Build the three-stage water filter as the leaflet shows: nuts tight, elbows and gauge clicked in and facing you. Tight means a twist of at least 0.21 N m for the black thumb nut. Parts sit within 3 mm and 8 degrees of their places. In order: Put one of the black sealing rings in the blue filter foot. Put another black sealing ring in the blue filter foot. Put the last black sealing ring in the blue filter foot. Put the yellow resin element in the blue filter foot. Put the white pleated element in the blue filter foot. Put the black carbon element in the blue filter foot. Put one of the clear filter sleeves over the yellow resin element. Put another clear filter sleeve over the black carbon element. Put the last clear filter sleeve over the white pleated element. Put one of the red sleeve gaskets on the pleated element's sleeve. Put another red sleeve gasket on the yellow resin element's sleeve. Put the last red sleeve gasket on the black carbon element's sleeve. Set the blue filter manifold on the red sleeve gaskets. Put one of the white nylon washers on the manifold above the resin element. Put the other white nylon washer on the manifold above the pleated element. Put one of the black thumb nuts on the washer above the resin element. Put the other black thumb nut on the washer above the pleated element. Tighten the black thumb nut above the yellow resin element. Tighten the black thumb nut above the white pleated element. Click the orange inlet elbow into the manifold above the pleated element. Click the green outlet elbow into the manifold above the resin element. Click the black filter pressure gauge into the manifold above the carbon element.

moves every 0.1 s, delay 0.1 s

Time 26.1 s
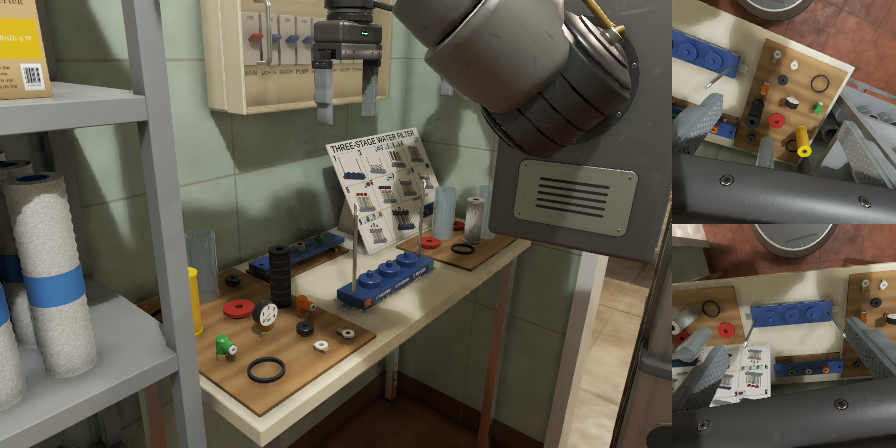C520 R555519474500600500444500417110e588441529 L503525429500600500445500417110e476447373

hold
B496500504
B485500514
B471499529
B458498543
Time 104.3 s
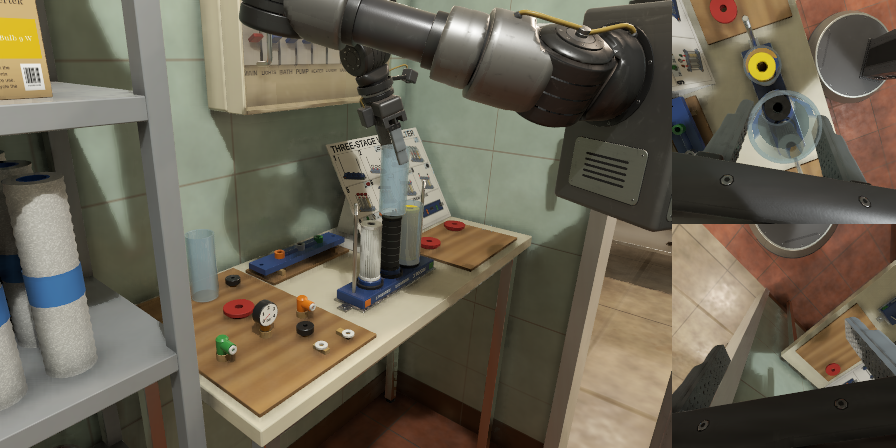C520 R643519490500600500405500469110e704440513 L531553491533594510529500404057e480484429

L500504499
L500509500
L500514500
L500523500e498509502
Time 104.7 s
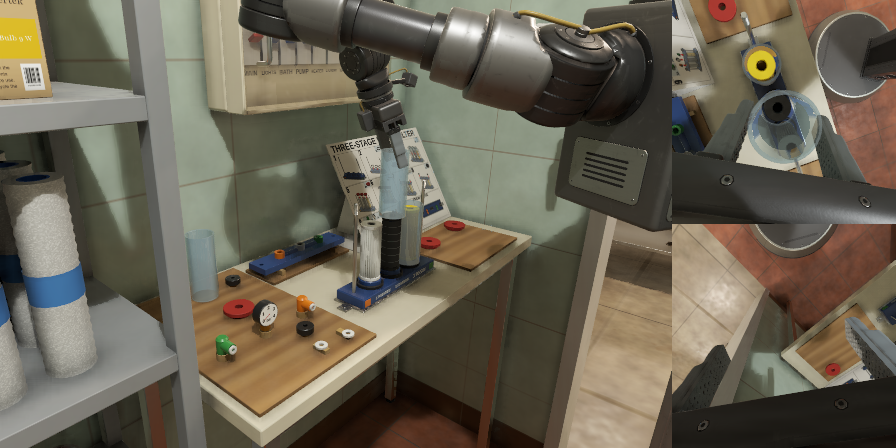C520 R643519490500600500405500469110e704440513 L531557491533594510529500404057e479485430

L500531500e497511502
L500538500
L500542500
L500542500
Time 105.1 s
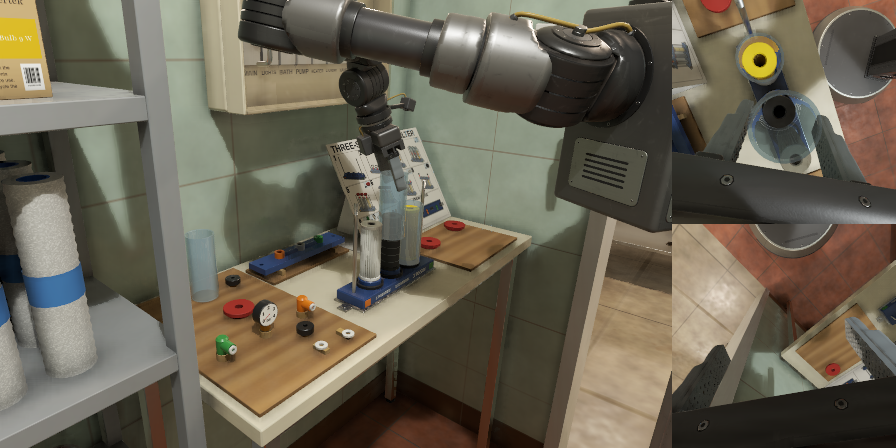C520 R643519490500600500405500469110e704440513 L531572491533594509529500404057e478492432

L500539499
L500529499
L500520499
L500513500
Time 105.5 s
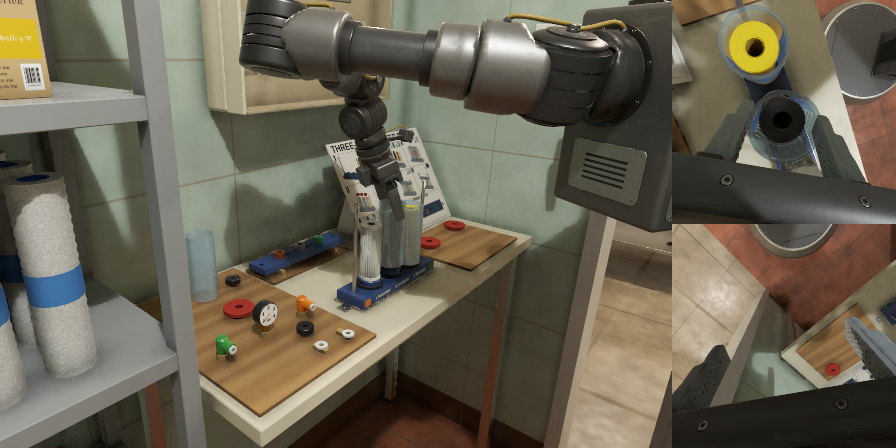C520 R643519490500600500405500469110e704440513 L531585491533594510529500404057e478498434

L500511500
L500506500
hold
hold
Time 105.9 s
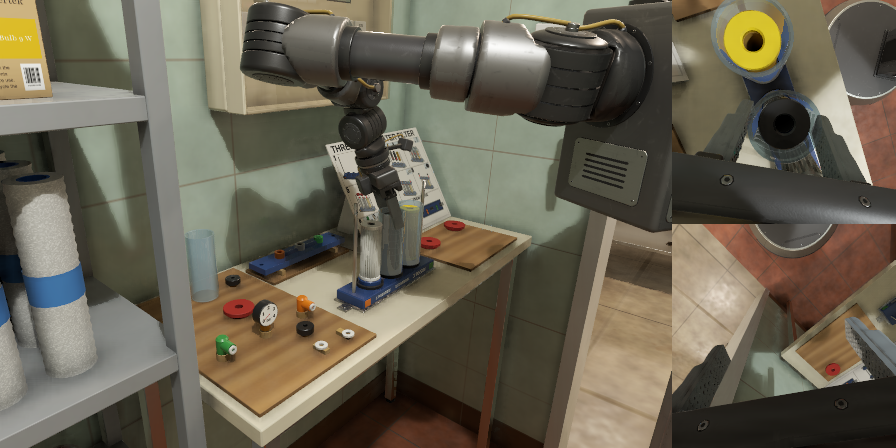C520 R643519490500600500405500469110e704440513 L531587491533594510529500404057e478500435

L501500500500500500514
L501500500500500500511
hold
L500500500
L498495499
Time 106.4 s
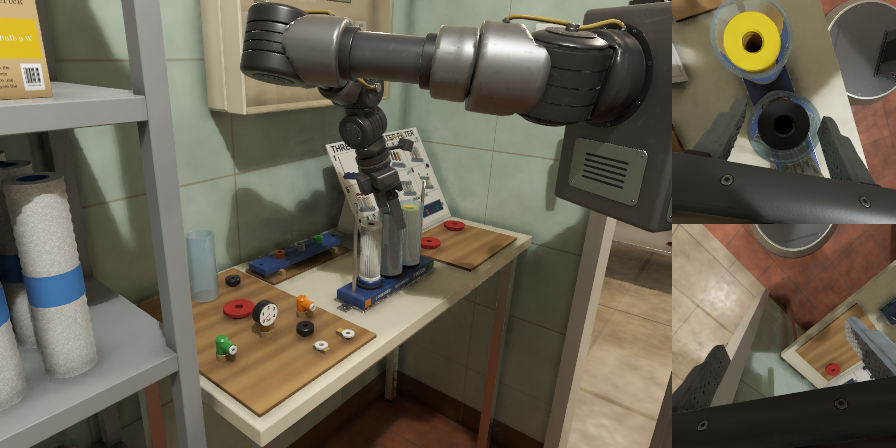C520 R643519490500600500405500469110e704441513 L531587491533594510529500404068e478500435

L495486498e498490492
L491478498e498487489
L489476498500499500500e498486487
L480478498500497502500e497490484
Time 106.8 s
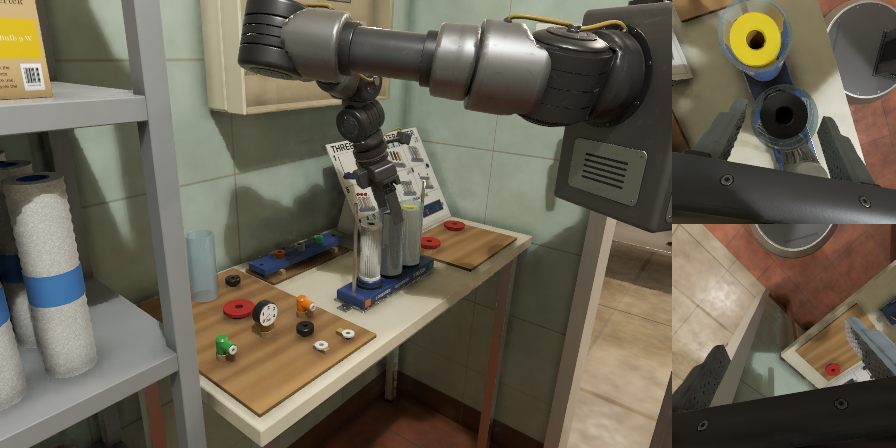C520 R643519490500600500405500469110e704440513 L528581491533594510529500404068e477496431

L465484497499495503500e498492483
L453491496498493504500e496497480
L448499491497492505500e496501480
L448506483497492506508e496504477
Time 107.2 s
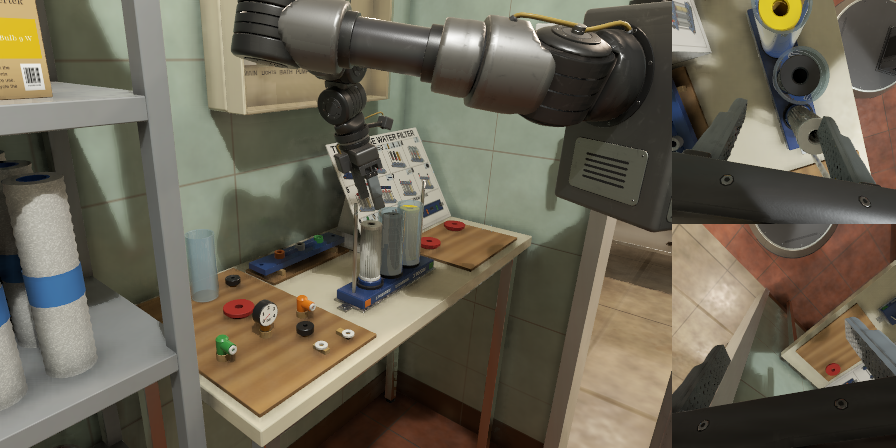C520 R644519490500600500405500469110e704440513 L514576489528595511536500407068e476494423

L451511476498492506500
L456514471498492505500
L457515468497492505500
L456515468497492505500
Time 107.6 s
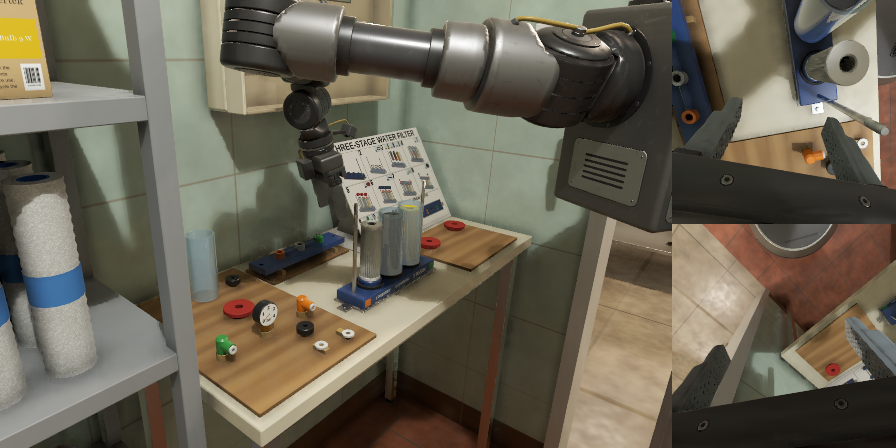C520 R643519490500600500405500469110e704441513 L494580479521597511547500411076e474499411

L454513472497492506500
L451510478497492506500
L447505486496492505500
L446501493496492505500e500494509
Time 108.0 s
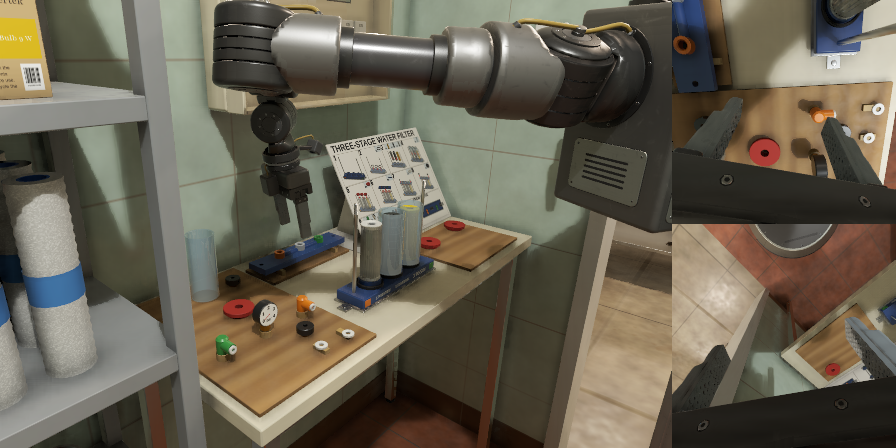C520 R643519490500600500405500469110e704441513 L475585469513599509556500417076e474502405

L444497499496492505500
L445494504497492505500
L446493507496492505500
L448492508496492505500
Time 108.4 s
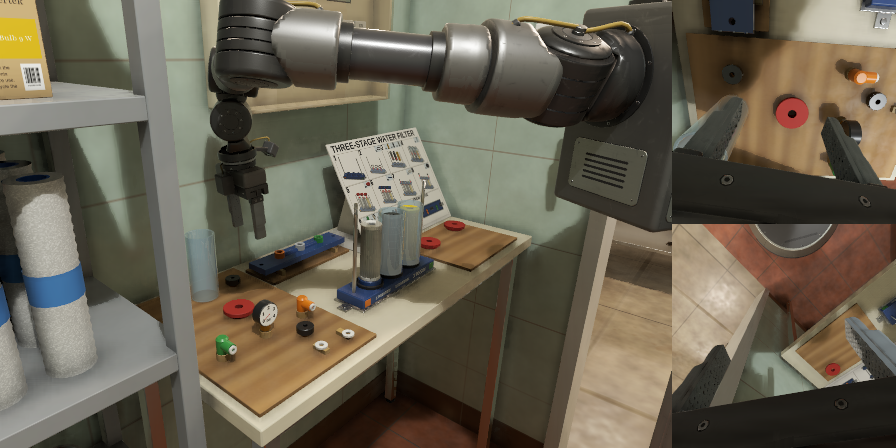C520 R643519490500600500405500469110e704440513 L452584469506600505565500424076e475498415

L452492509496493505500
L461493508497494504500
L473495507498496503500
L486497504
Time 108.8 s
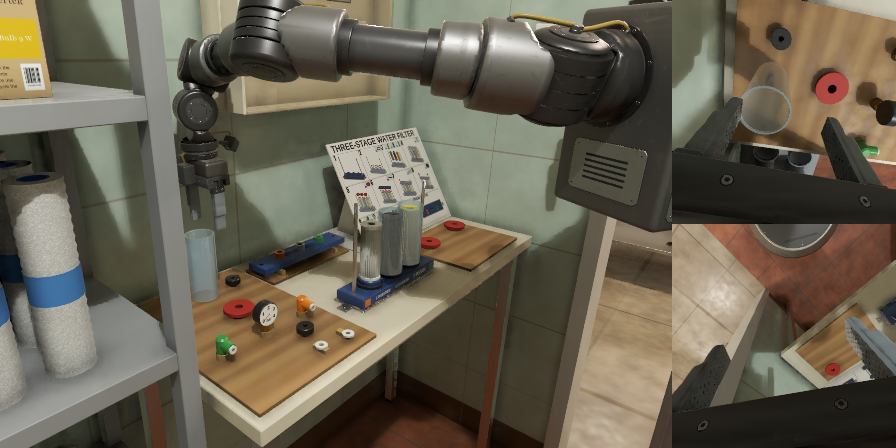C520 R643519491500600500405500469110e704440513 L434581472501600501572499431076e477498432

hold
hold
L500500500
hold
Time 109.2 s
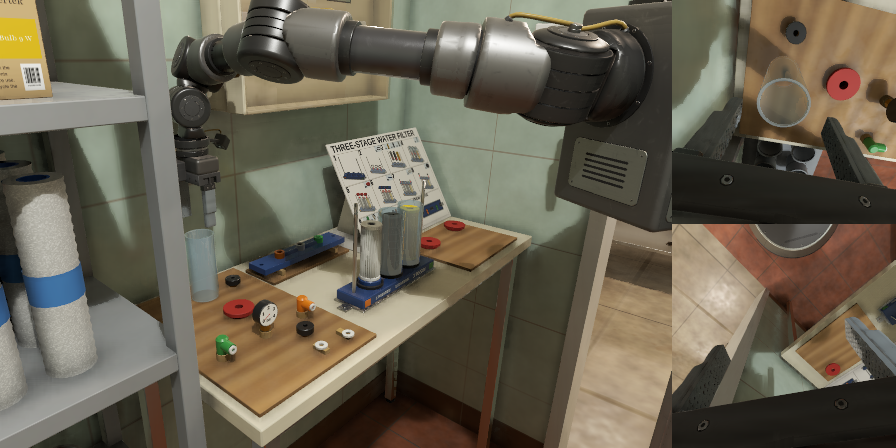C520 R643519490500600500405500469110e704440513 L432580472500600500573500432076e478498434

L500502501
L500510500
L500520500
L500524499
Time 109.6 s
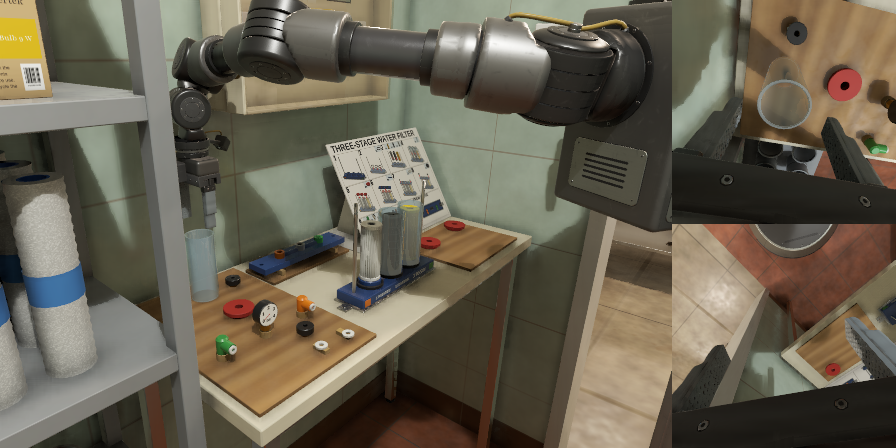C520 R644519490500600500405500469110e704440513 L432583472500600500573500432076e478500434

L500523500
L500520500
L501517500
L501510500
